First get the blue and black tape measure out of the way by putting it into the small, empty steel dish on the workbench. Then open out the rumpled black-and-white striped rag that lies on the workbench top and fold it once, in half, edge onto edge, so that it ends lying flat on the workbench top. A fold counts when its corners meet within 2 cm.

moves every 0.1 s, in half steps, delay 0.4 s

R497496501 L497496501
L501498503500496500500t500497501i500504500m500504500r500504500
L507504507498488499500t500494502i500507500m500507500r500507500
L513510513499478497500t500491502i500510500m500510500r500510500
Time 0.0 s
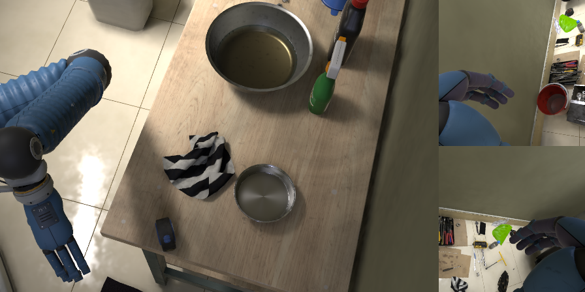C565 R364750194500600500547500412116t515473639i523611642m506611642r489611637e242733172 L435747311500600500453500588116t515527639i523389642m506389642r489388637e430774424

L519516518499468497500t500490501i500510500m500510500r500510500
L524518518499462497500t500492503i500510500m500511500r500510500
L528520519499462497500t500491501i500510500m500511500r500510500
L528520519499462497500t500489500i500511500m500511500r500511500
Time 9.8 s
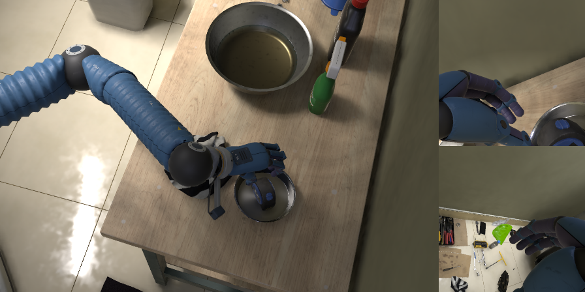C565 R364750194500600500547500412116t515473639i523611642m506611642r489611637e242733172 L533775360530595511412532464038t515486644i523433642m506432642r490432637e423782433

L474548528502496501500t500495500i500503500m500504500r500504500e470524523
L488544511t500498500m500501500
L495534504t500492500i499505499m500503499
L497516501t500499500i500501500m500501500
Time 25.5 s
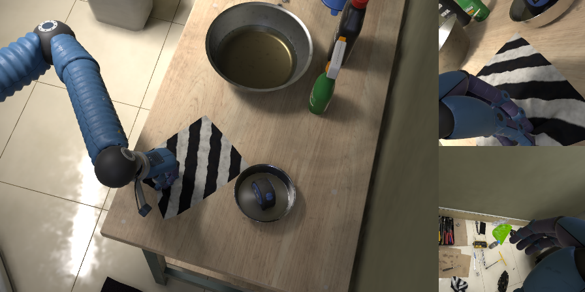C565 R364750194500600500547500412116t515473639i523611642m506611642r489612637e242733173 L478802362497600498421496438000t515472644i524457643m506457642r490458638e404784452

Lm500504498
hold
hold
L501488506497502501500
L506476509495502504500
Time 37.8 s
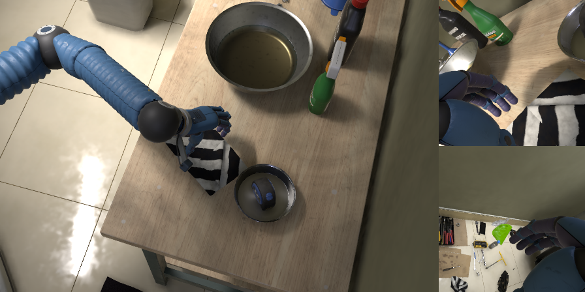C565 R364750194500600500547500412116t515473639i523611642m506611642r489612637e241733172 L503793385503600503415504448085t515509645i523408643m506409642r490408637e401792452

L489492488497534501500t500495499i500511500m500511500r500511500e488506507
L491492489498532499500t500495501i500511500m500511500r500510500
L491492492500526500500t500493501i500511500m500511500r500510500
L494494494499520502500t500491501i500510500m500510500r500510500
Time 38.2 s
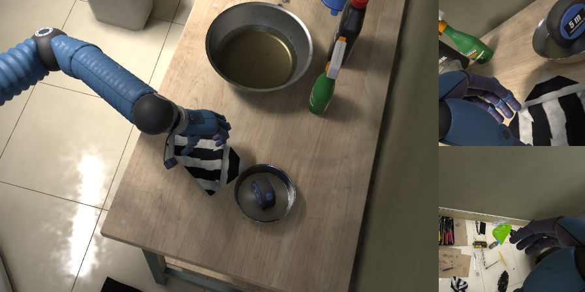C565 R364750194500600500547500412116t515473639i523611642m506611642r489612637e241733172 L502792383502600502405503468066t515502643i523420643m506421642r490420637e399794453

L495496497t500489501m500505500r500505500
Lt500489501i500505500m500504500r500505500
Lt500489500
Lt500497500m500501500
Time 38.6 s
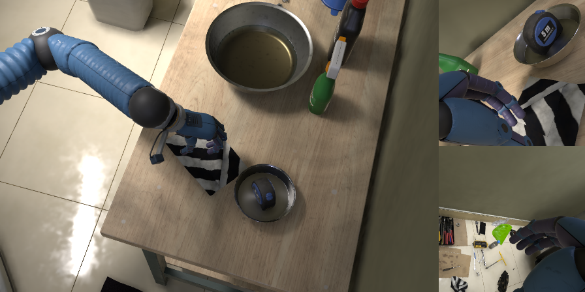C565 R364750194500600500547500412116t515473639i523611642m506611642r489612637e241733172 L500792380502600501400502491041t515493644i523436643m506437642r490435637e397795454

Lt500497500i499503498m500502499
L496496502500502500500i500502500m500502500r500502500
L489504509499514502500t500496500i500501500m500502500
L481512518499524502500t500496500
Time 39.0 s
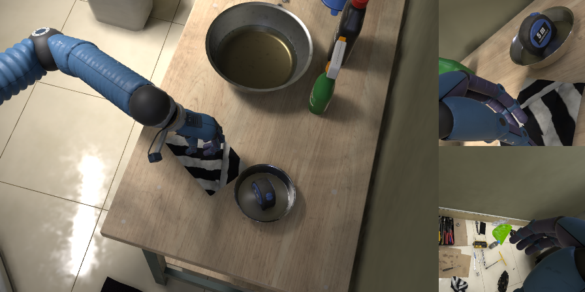C565 R364750194500600500547500412116t515473639i523611642m506611642r489612637e241733172 L500792380501600501400501492025t515481645i523441643m506441642r490440637e397796455

L479520520499522502500t500496500
L484526513499514502500t499500500
L491532506499508502500t500496500i500503499m500502500e486526500
L496534502t500499500i501500500m500501500e493538488
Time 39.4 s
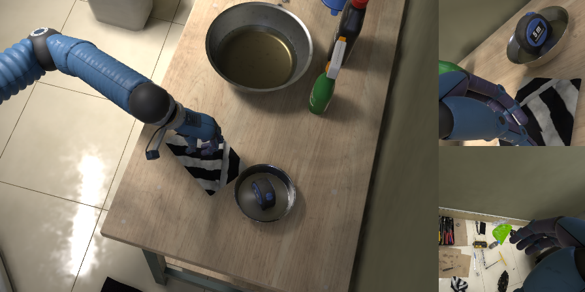C565 R364750194500600500547500412116t515473639i523611642m506611642r489612637e242733172 L498793382500600500400500501020t515478645i523443642m506443642r490442637e394798456

L497520501i500501500e499530487
Lt500499499i500498500m500499500e502512494
hold
Li500499500
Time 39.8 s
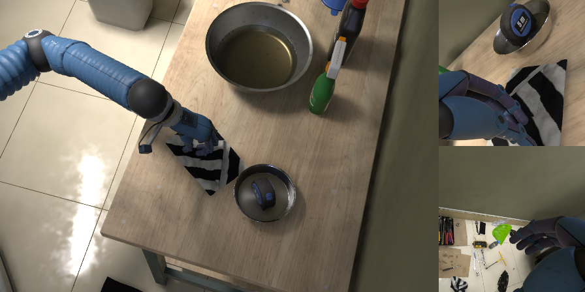C565 R364750194500600500547500412116t515473639i523611642m506611642r489612637e241733172 L497801384499600500400499508015t515475645i523445642m506444642r490442637e390804456

L497494501500500500500
Lt499501500
L499496502t499503500i500499500m500499500r500499500
L500496500t500504500i500498500m500498500r500498500
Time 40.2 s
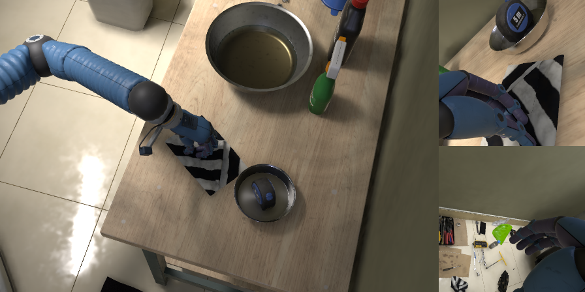C565 R364750194500600500547500412116t515473639i523611642m506611642r489612637e242733172 L497802384499600500400499508014t515473644i523443642m506443642r490442637e389806456

L501498498t500502500i500499500r500499500
L503498499t500505500i500496500m500496500r500496500
L504500501t500503500i500499500m500498500r500498500
Lt500507500i500496500m500496500r500496500
L502498501t500504500i500498500m500499500r500499500
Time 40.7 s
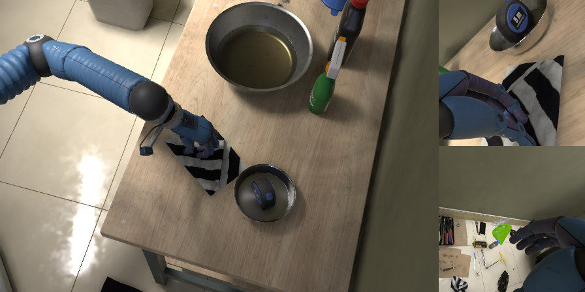C565 R364750194500600500547500412116t515473639i523611642m506611642r489612637e242733172 L497802384499600500400499508018t515475644i523442642m506442642r490441637e390806456

L503498502t500508500i500495500m500496500r500496500
L504500501t500505500i500498500m500498500r500498500
Lt500507499i500495500m500495500r500495500
L500498500501500498500i500497500m500497500r500497500
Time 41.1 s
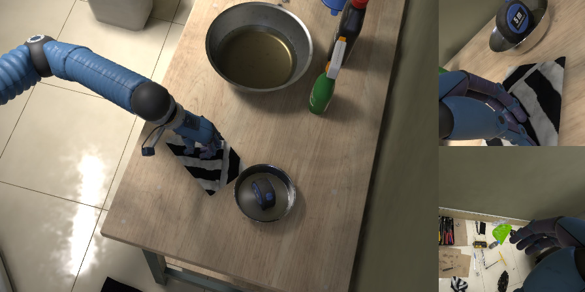C565 R364750194500600500547500412116t515473639i523611642m506611642r489612637e242733172 L498802383499600500400499508027t515480644i523438642m506438642r490437637e390805455

L503498499t500508499i500495500m500494500r500494500
L503498499t500506499i500498500m500498500r500498500
L503498499t500509499i500496500m500496500r500496500
L502498501499500497500
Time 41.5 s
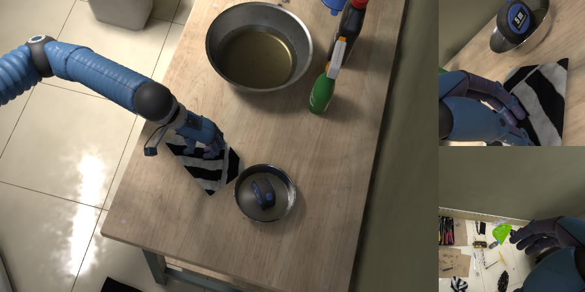C565 R364750194500600500547500412116t515473639i523611642m506611642r489612637e242733172 L499802383499600500400499508036t515485644i523434642m506434642r490433638e391805455

L502500501t501509499i500494500m500494500r500494500
L502498501i500497500m500497500r500497500
L503498499t500507499i500495500m500495500r500495500
L503498499t500505499i500496500m500496500r500496500
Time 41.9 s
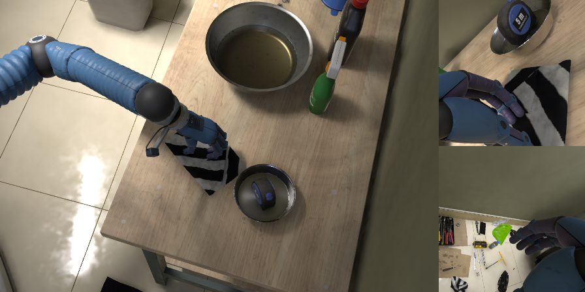C565 R364750194500600500547500412116t515473639i523611642m506611642r489612637e242733172 L501802383500600500400500508049t515493644i523429642m506428642r489428638e392805455

L502498501499500497500t500505499i500495500m500495500r500495500
L502498501t500504499i500494500m500496500r500496500
L502498501t500504499i500493500m500496500r500496500
L503498499t500504499m500496500r500496500
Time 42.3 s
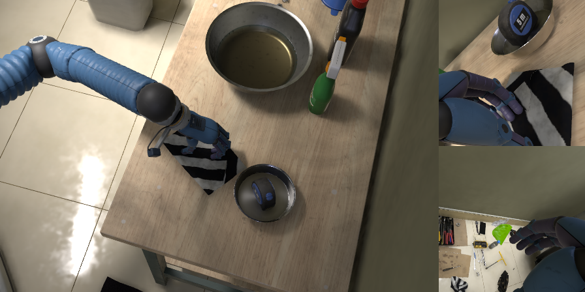C565 R364750194500600500547500412116t515473639i523611642m506611642r489612637e242733172 L502802383500600500400500508062t515501643i523423642m506423642r489422638e392805454

L503498499t500504499m500496500r500496500
L503498499499500497500t500504499i500497500m500495500r500496500
L502498501i500496500m500494500r500497500
L502498501t501503499i500494500m500494500r500497500
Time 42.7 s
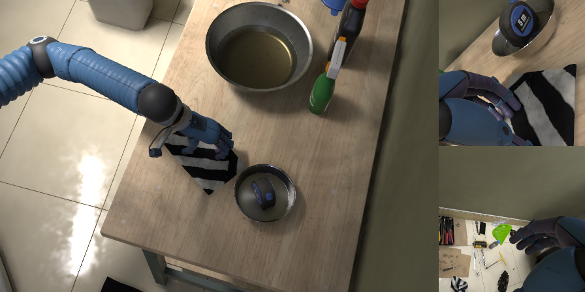C565 R364750194500600500547500412116t515473639i523611642m506611642r489612637e242733172 L503802383501600500400501508072t515505642i523416642m506418642r489417638e392805454

L502498501m500495500r500497500
L503498499t500503499i500496500r500496500
L503498499t500503500i500496501m500496501r500496500
L503498499499498497500
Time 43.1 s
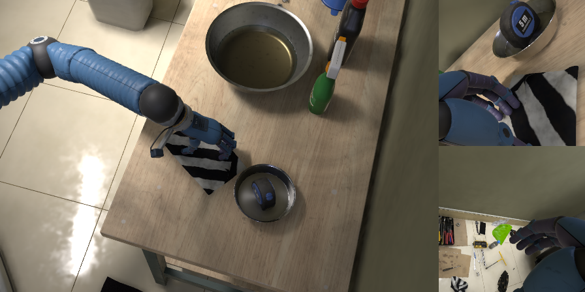C565 R364750194500600500547500412116t515473639i523611642m506611642r489612637e242733172 L504802383502600500400502508082t515509641i523412642m506412642r489412638e393805454

L503498502t500504502i499495500m500494500r500496500
L503498502501500498500t500503503r500498500
L503500499t500506496i500495500m499493500r500496500
L503500499t500501495i501499500m500499500
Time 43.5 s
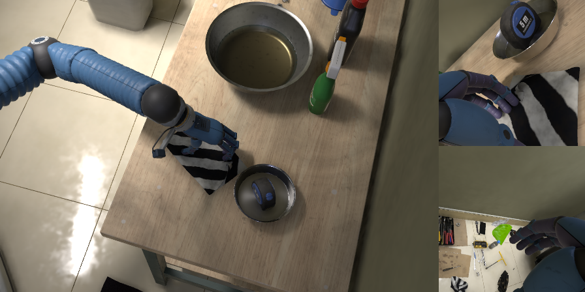C565 R364750194500600500547500412116t515473639i523611642m506611642r489612637e242733172 L505802383502600500400502508088t515512640i523408642m506409642r489408638e393805454

L503498502t501502496i501498500m500498500r500495500
L503498502t501498497i501500500m500501500r500498500
L503498499499500497500t500501499i500496500m500497500r500496500
L503496499t500497503i500499500m500499500r501500500
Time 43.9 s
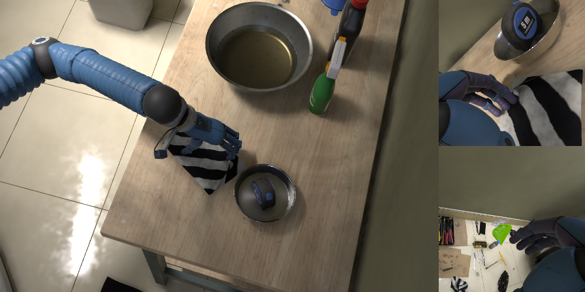C565 R364750194500600500547500412116t515473639i523611642m506611642r489612637e242733172 L506802383503600500400503508102t515520641i523402642m506402642r489404638e394804453

L503498499t500501503i499496500m500496500r500497500
L503498499t500497503i499500500m500499500r500501500
L503500499t500500501i500497500m500497500r500497500
L502500501t500499501i500499500m500499500r500498500
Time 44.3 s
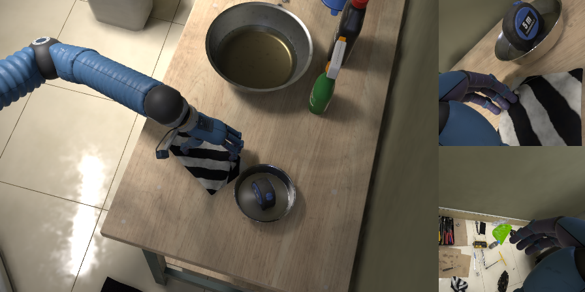C565 R364750194500600500547500412116t515473639i523611642m506611642r489612637e242733172 L507803383504600500400504508103t515519639i523400642m506401642r489400638e394804453

L503498502499500497500t500501500i500496500m500496500r500495500
L504498501t500498501i500499500m500499500r500498500
Lt500499501i500496500m500496500r500496500
L502498501t501501500i500494500m500494500r500494500
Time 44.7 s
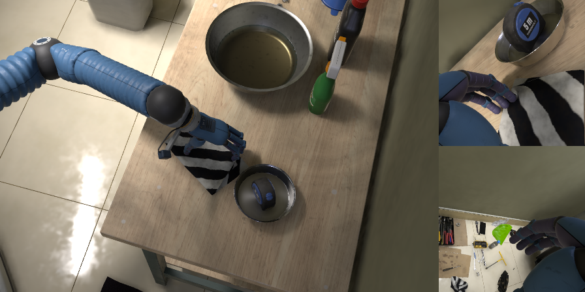C565 R364750194500600500547500412116t515473639i523611642m506611642r489612637e242733172 L508802383503600500400503508107t515521641i523398642m506398642r490398638e395804452

Li500494500m500494500r500494500
Lt501501500
hold
hold
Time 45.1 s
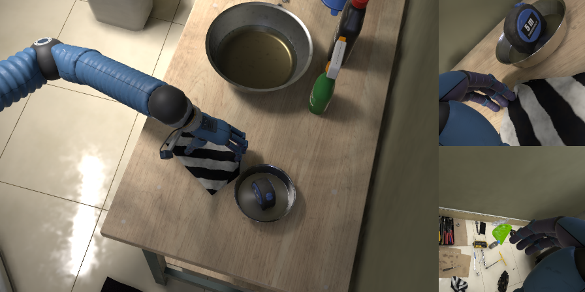C565 R364750194500600500547500412116t515473639i523611642m506611642r489612637e242733172 L510802383503600500400503508115t515523640i523393642m506393642r489392638e396804452

Lt501500500
Lt500501500
hold
L497498501
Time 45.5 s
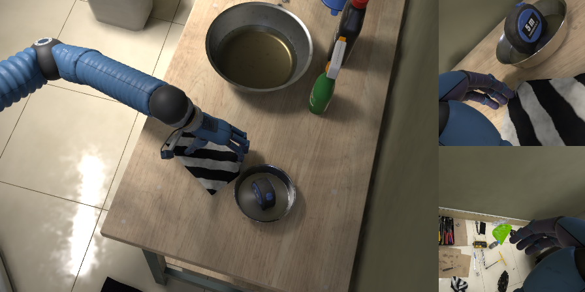C565 R364750194500600500547500412116t515473639i523611642m506611642r489612637e242733172 L510802383503600500400503508116t515525640i523390642m506390642r489389638e396804452

Lt500501500
hold
L497492501t500501500
L497478501
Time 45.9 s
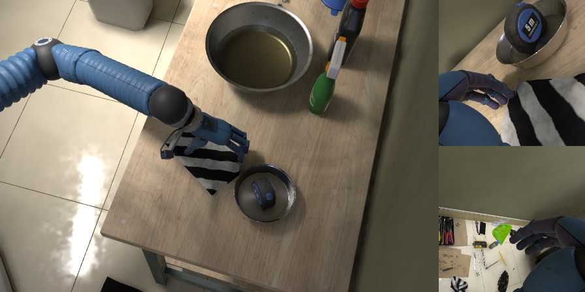C565 R364750194500600500547500412116t515473639i523611642m506611642r489612637e242733172 L510802383504600500400504508116t515526639i523390642m506390642r489389638e396804452

L493460500t500495502i500502500m500503500r500502500
L481440499t500492502i500506500m500506500r500506500
L460430495t500491502i500509500m500509500r500509500e507486500
L433434489i500510500m500510500r500510500e496492507
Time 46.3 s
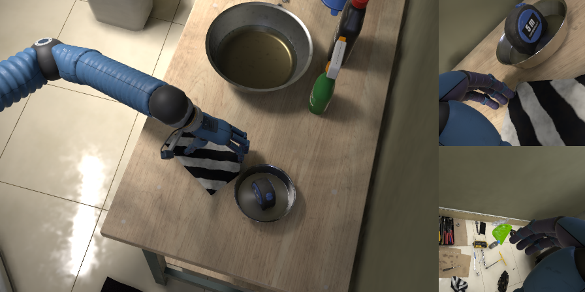C565 R364750194500600500547500412116t515473639i523611642m506611642r489612637e242733172 L510802383504600500400504508116t515526639i523390642m506390642r489389638e396804452

L420446487t500495500i500510500m500505500r500510500e487502508
L428458488t500496500i500504500m500505500r500504500e488506507
L451470494t499497502i500503500m500504500r500504500
L475486498t499499501m500501500
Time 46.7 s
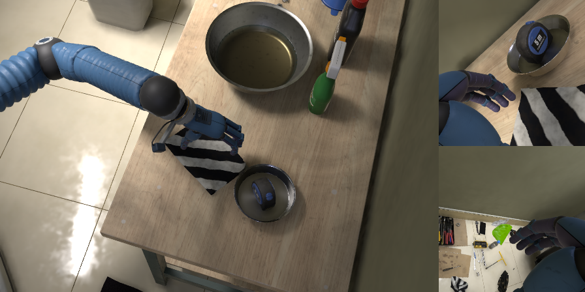C565 R364750194500600500547500412116t515473639i523611642m506611642r489612637e241733172 L502789381504600500400504507102t515517641i523400642m506400642r489398638e397802452

Lt500493501i500505500m500501500
Lt500499501i500501500m500501500
Lt500499501
Lt500501501
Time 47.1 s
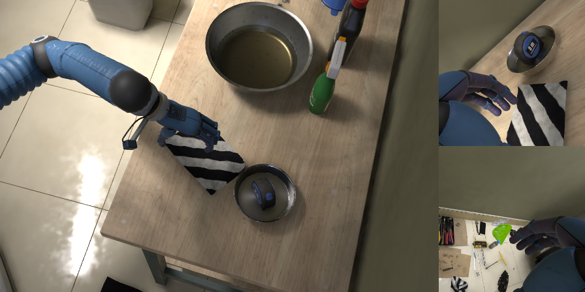C565 R364750194500600500547500412116t515473639i523611642m506611642r489612637e242733172 L491783380505600500400505507093t515513643i523405642m506405642r490405638e395803453

Lt500501500
L503498499499498497500t500499498i500502500m500503500r500502500
L514500500497494493500t500494498i500506500m500506500r500506500
L531504501493488488500t500490499i500509500m500509500r500509500
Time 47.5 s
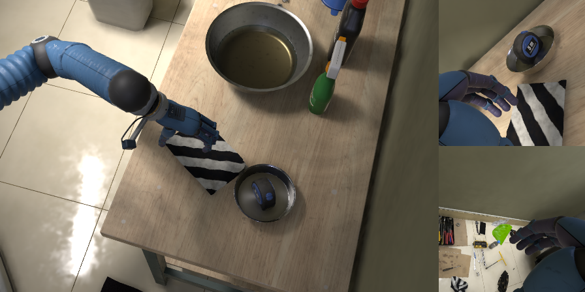C565 R364750195500600500547500412116t515473639i523611642m506611642r489612637e242733172 L491783380504600500400504508089t515511644i523407642m506405642r490406638e395803453

L548508501491480482500t500488501i500510500m500510500r500510500
L558512500490476476500t500491501i500511500m500511500r500510500
L560512500489474473500t500492501i500505500m500505500r500505500e498514496
L560514500489474473500t500496500i500504500m500505500r500505500e502510494
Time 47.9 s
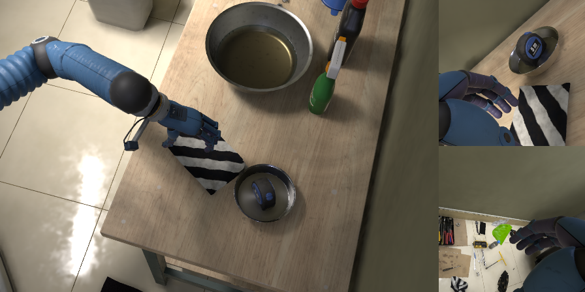C565 R364750194500600500547500412116t515473639i523611642m506611642r489612637e241733172 L494784380507600499400507504083t515508642i523411642m506410642r490410638e395803453

L562514498488474475500t500499500m500501500e507512490
L562516498490476476500t500496501i500505500m500503500e509514487
L554520498492482480500t500499500i500501500m500501500e508512488
L546526500494488484500t500499500i500499500
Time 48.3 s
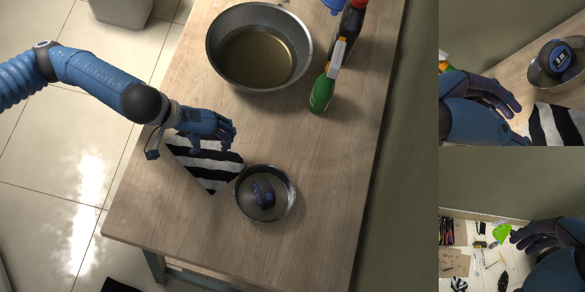C565 R364750194500600500547500412116t515473639i523611642m506611642r489612637e242733172 L510787379526596493405525483059t515496643i523422642m506421642r490421638e396806451

L538534501i500498500
L532528500499498497500
L529516500
L526506501
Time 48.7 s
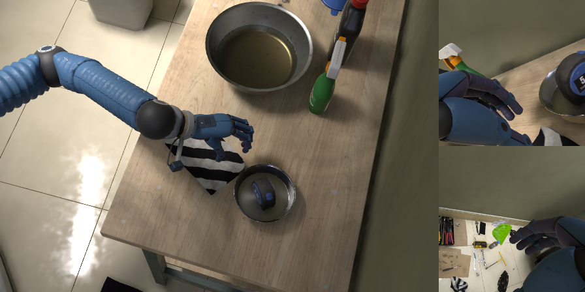C565 R364750194500600500547500412116t515473639i523611642m506611642r489612637e241733172 L521791378539592491411535470055t515494644i523425642m506423642r490423638e397808449

L528500502
L528498502e517484492
L527498499e517484492
L526494501e518486491
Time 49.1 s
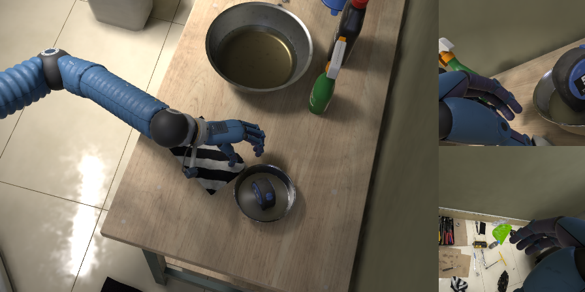C565 R364750194500600500547500412116t515473639i523611642m506611642r489612637e241733172 L529797378541591492413536468056t515494644i523423642m506423642r490423638e399809447

L522488503e518488491
L514474504e516490491
L501454506e513486494
L479442503502500501500t500503500i500497500m500497500r500497500
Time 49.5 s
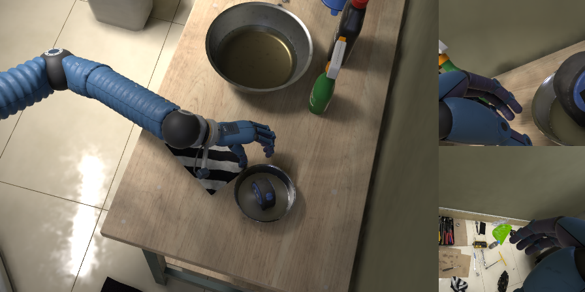C565 R364750195500600500547500412116t515473639i523611642m506611642r489612637e241733172 L536798378541591492413536468056t515494644i523423642m506423642r490423638e403806445

L444446494506500506500t500506499i500494500m500494500r500493500
L416454482511500512500t500507499i500493500m500493500r500493500e497488508
L405460477513500513500e495486511
L401464475513502513500e497486508
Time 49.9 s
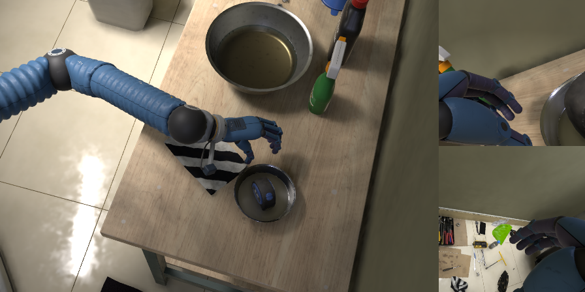C565 R364750194500600500547500412116t515473639i523611642m506611642r489612637e241733172 L538792379541591492413536468056t515494644i523423642m506423642r490423638e405804444

L401468475514502514500e501486506
L407468476514500514500e506484502
L426474481511500512500e507486500
L448480487506500509500e506490499
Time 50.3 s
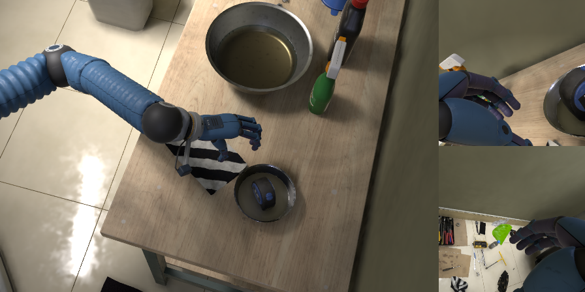C565 R364750194500600500547500412116t515473639i523611642m506611642r489612637e241733172 L518783375533594499410532471070t515501643i523416642m506416642r490416638e404802446

L474490495e504496498
Le504496498
L497496501
hold
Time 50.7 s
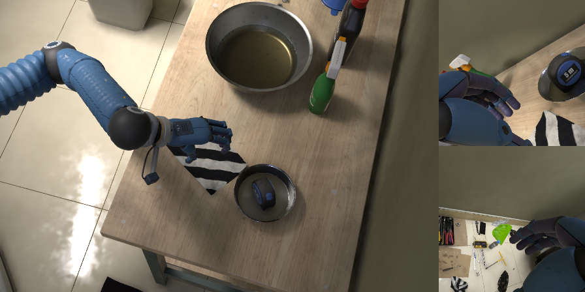C565 R364750194500600500547500412116t515473639i523611642m506611642r489612637e242733172 L502778372526596507407527474071t515502643i523416642m506416642r490415638e404799447

L492490494500502500500t500503499i500497500m500497500r500497500
L478484483500508500500t500506499i500493500m500493500r500493500
L461476469500514500500t500509501i500491500m500491500r500490500
L443468452500520500500t500510500i500490500m500490500r500489500e505500496
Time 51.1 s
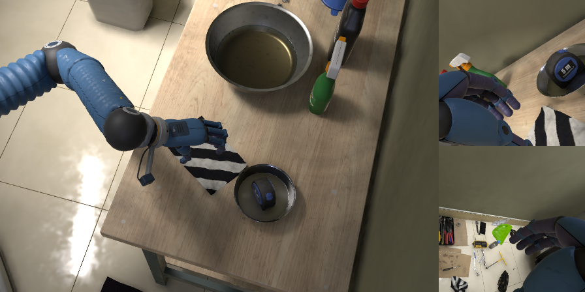C565 R364750194500600500547500412116t515473639i523611642m506611642r489612637e241733172 L501778371525597507407526474071t515502643i523416642m506416642r490415638e405799447

L431462442500524500500t501509500i500490500m500489500r500490500e509496494
L426460438499526502500t500511498i500490500m500490500r500491499e513492492
L426460438499526502500e518492488
L427460437499526502500r500497500e521490487
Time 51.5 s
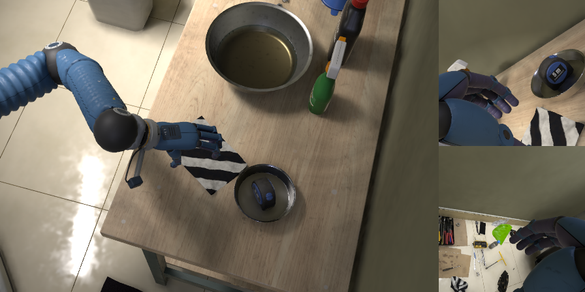C565 R364750194500600500547500412116t515473639i523611642m506611642r489612637e241733172 L494774365526596505405526483089t515510643i523406643m506406642r490405638e405799446

L427460437499526502500e524486482
L426458438499526502500e526484479
L431460444499524502500e525482481
L446470454500520500500
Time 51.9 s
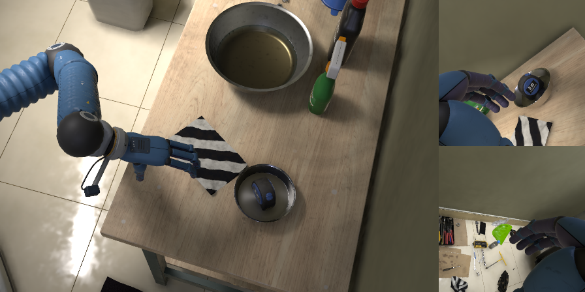C565 R364750194500600500547500412116t515473639i523611642m506611642r489612637e242733172 L479767351526597500403526501109t515521641i523396643m506396642r490396637e409797443

L464478471500514500500
L482488488
L492494497499502502500
hold
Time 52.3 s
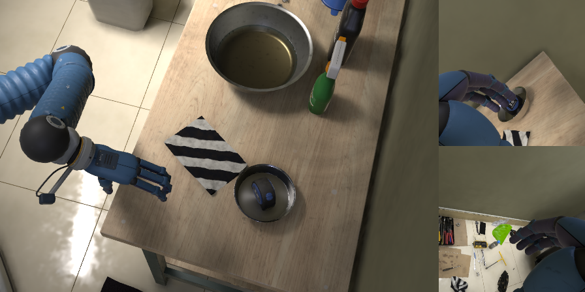C565 R364750194500600500547500412116t515473639i523611642m506611642r489612637e242732173 L465759339526597496405526518110t515521641i523396643m506396642r490396638e414793439

hold
hold
hold
hold
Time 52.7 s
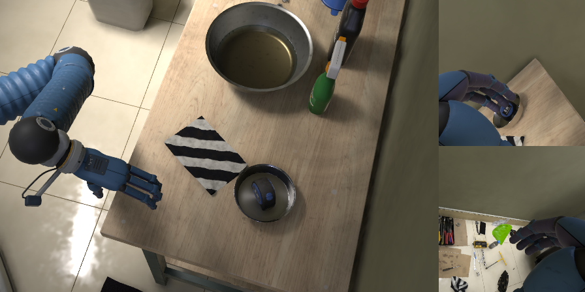C565 R364750194500600500547500412116t515473639i523611642m506611642r489612637e242733173 L463758337525597495406526521110t515521641i523396643m506396642r490396638e415793438

hold
hold
hold
hold
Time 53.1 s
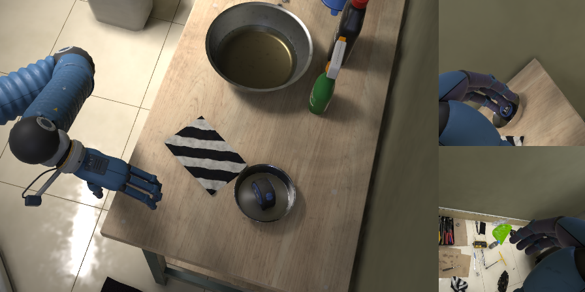C565 R364750194500600500547500412116t515473639i523611642m506611642r489612637e241733172 L463758337525597494405525520110t515521641i523396643m506396642r490396638e415793438

hold
hold
hold
hold
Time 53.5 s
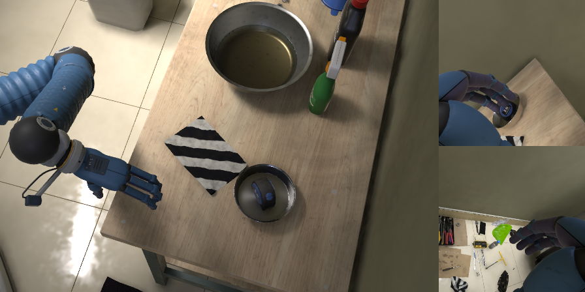C565 R364750194500600500547500412116t515473639i523611642m506611642r489612637e241733172 L463758337525597494405525520110t515521641i523396643m506396642r490396638e415793438

done
